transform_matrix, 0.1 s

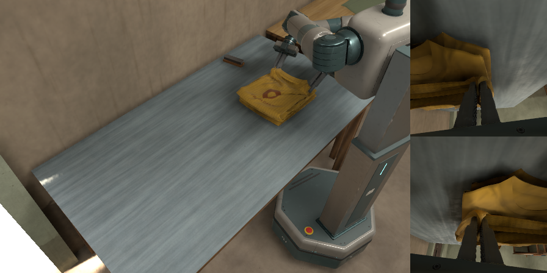R 558 40 68, -32 72 -61, -93 -36 6, 7. L 342 -20 68, -11 78 -61, -98 -19 -6, 7. Base. Camera -603 1087 1185, 61 -32 -73, -49 -87 -3
right matrix: 0.172 -0.932 -0.319 0.558 -0.592 -0.357 0.723 0.040 -0.788 0.065 -0.612 0.068; gripper: 0.007
left matrix: 0.167 -0.979 -0.113 0.342 -0.593 -0.191 0.782 -0.020 -0.788 -0.063 -0.613 0.068; gripper: 0.007
base: 0.000 0.000 0.000

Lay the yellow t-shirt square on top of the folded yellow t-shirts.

right matrix: 0.175 -0.936 -0.306 0.562 -0.611 -0.347 0.711 0.035 -0.772 0.062 -0.633 0.068; gripper: 0.006
left matrix: 0.181 -0.977 -0.113 0.346 -0.610 -0.201 0.766 -0.026 -0.772 -0.070 -0.632 0.069; gripper: 0.005
base: 0.000 0.000 -0.001
